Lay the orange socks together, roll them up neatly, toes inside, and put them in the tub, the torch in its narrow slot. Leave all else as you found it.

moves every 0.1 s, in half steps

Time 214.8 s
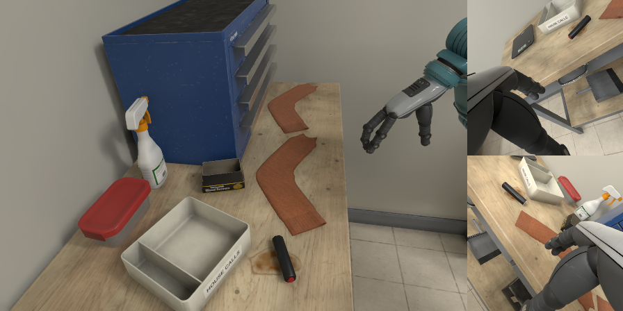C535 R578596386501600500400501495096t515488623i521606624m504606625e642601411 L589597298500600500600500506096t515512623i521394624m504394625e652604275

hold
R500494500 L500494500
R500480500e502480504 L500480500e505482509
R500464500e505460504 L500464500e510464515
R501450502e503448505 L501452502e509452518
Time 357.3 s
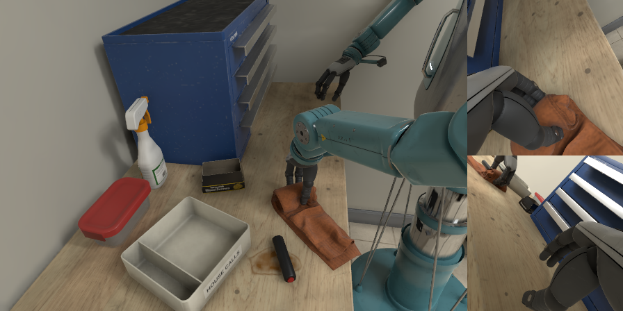C535 R568614488468593480421462451051t515514624i521579625m504579625e656539535 L527622380494598482520484403026t515474624i521433626m504433626e561544307

L499494498526496506500
L499494498528496505500
L499494498529496507500
L499494498530494509500
L499496498532494508500
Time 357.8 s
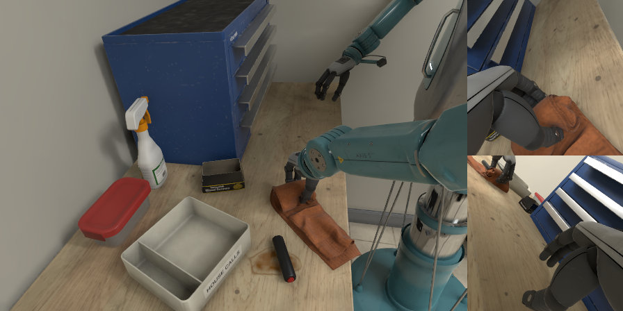C535 R568614488468593480421462451051t515514624i521579625m504579625e656539535 L527620381488599508524511403027t515475624i521432626m504432626e563535302

L500496500532494508500
L495496498530492509500
L495496498532492510500
L498496496532494510500
L502496499532496510500
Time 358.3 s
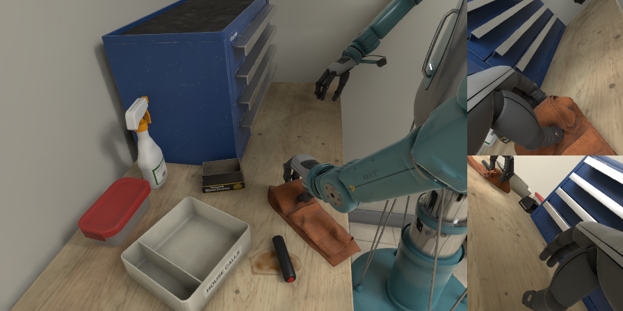C535 R568614488468593480421462451051t515514624i521579625m504579625e656539535 L526619381480592534527539412027t515475624i521432626m504432626e557528303

L500498500532496510500
L500498500531494511500
L498498501530494509500
L500500500528494510500
L500500500528496510500
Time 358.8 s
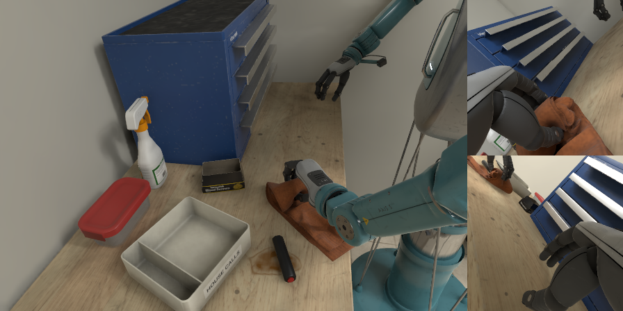C535 R568614488468593480421462451051t515514624i521579625m504579625e656539535 L525618382470577556527563427027t515475624i521432626m504432626e563537303

L500502500528496510500
L500502500525496509500
L500502500523496508500
L500502500523498508500
L500502500520498507500
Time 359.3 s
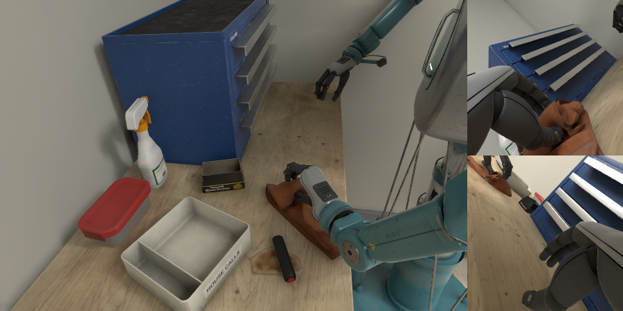C535 R568614488468593480421462451051t515514624i521579625m504579625e656539535 L525618383463560571522580444027t515475624i521432626m504432625e568548305

L500502500516498505500
L500502500508500502500
hold
hold
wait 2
L498492501494500497500i500499500m500499500
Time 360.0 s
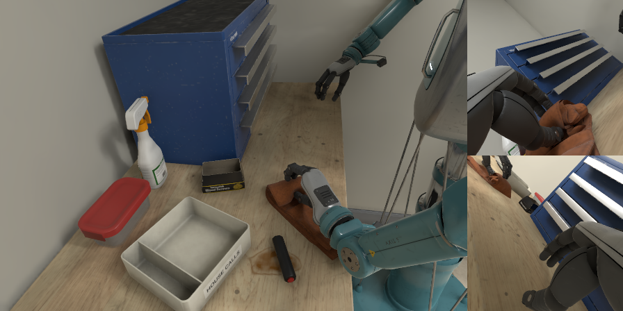C535 R568614488468593480421462451051t515514624i521579625m504579625e656539535 L525618383462556574521583448027t515475624i521432625m504432625e570551307

L496486502486502494500t500506500i500494500m500494500
L496482505480502493500t500512500i500488500m500488500
L496482505479504491500t500516500i500484500m500484500
L496486505476504490500t500517500i500484500m500484500
L494490506475504491500
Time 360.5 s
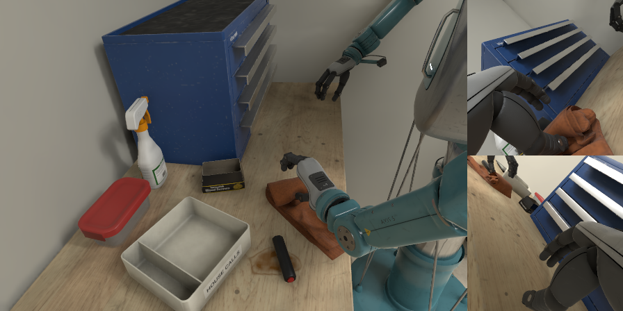C535 R568614488468593480421462451051t515514624i521579625m504579625e656539535 L524615383468570564525571435059t515490625i521416626m504416626e564540303

L493494508473506492500
L493496508472506490500m500498500
L493498508470506491500
L495498507470506491500
L493498508468506492500
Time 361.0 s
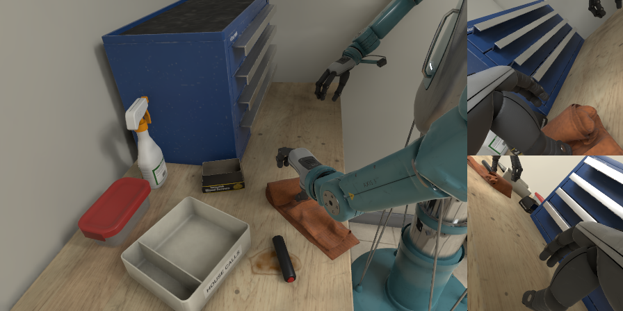C535 R568614488468593480421462451051t515514624i521579625m504579625e656539535 L523614385477586545527550418071t515497625i521411626m504410626e558529303

L495500507468506490500
L498502508468508490500
L498502510468510492500
L498506508471510493500
L498510508471508493500
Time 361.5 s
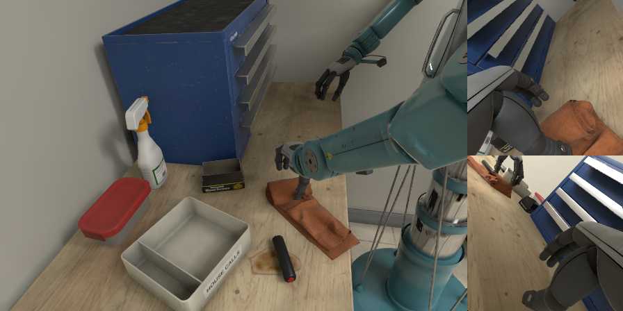C535 R568614488468593480421462451051t515514624i521579625m504579625e656539535 L523615386486597520523523405071t515497625i521411626m504410626e554526305

L498512508471510493500
L502514508471510493500
L501514506472508495500
L500514504472506495500
L499514503475506495500
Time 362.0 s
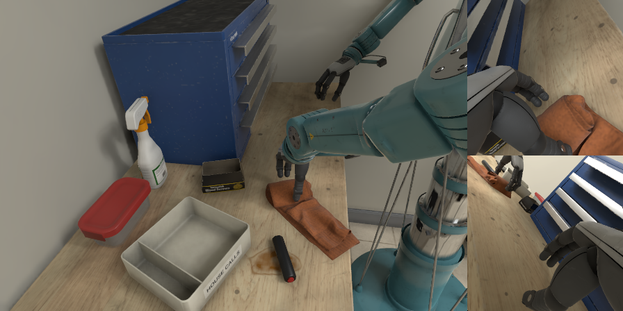C535 R568614488468593480421462451051t515514624i521579625m504579625e656539535 L523619387492600495516496401071t515497625i521411626m504410626e551533309

L499514503476506497500
L499514503478504496500
L500514504480504497500
L499508503487502498500
hold
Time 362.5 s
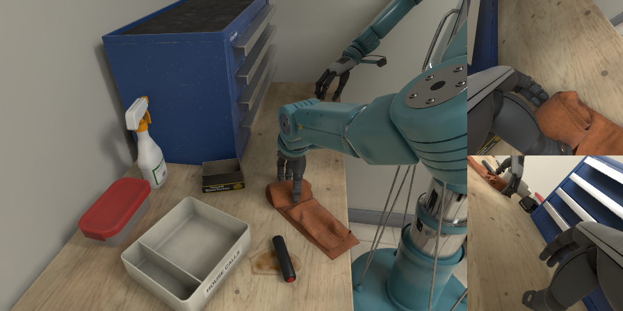C535 R568614488468593480421462451051t515514624i521579625m504579625e656539535 L523622387494597477512478403071t515497625i521411626m504410626e550540314

L500500500
hold
hold
L499504498505502502500t500495500i500504500m500505500
L500508496508502502500t500490500i500510500m500511500
Lt500489500i500511500m500512500
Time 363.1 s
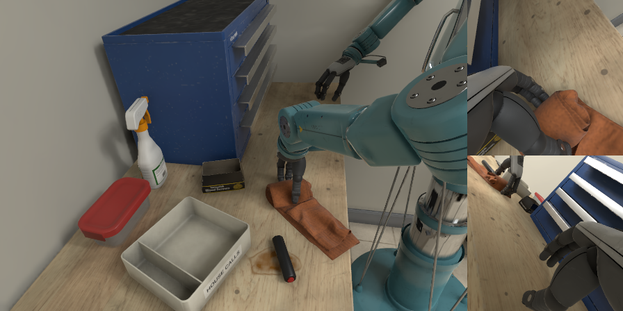C535 R568614488468593480421462451051t515514624i521579625m504579625e656539535 L523623387493598480511481402062t515492625i521415626m504415626e550540313

L500504500498500501500t500489500i500511500m500512500
L499502503493500499500t500490500i500512500m500513500
L499502503488500499500t500490500i500513500m500513500
L500502500483500498500t500490500i500513500m500513500
L501500502480500497500t500489500i500506500m500506500
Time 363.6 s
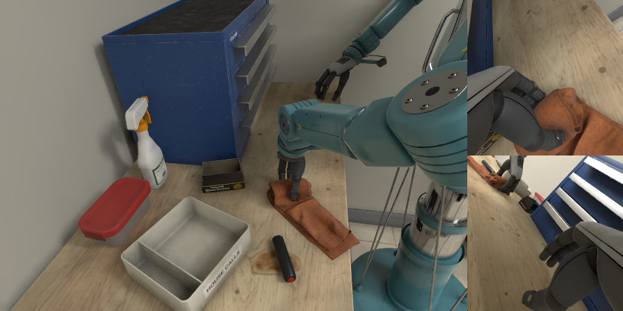C535 R568614488468593480421462451051t515514624i521579625m504579625e656539535 L523624387494596473511474404028t515477625i521434626m504435626e550542315

L499500503483500498500t500489499i500507499m500506499
L499500503486500499500t500496499i500505499
Lt501493498i500509498m500506498
Lt501490497i500510497m500506498
hold
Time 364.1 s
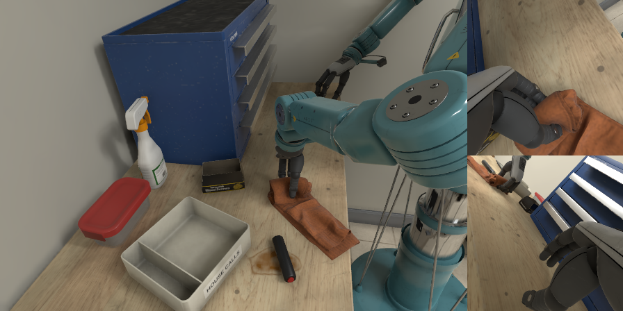C535 R568614488468593480421462451051t515514624i521579625m504579625e656539535 L523623387495593463511464407013t515470624i521442625m504442625e548546319

Lt501490497m500504499
Li499507498m500504499
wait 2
Lt501490498
hold
L499498498504500500500t501489497i500507498m500504499
L500496496513500502500
L499494494520498503500t501491498
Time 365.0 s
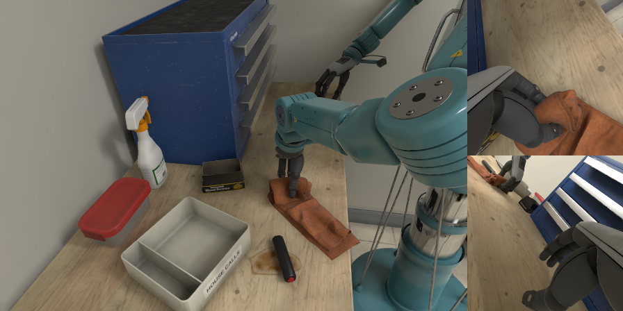C535 R568614488468593480421462451051t515514624i521579625m504579625e656539535 L522623386494594467511468406011t515469624i521443625m504443625e549544317

L501492493524498503500t500492498i499506498
L499492494527498504500t500494499i499505499m501503499
L500492496529496503500t500495499i500504499
L500494496531496504500
L500494496532498505500t500496499i500504499
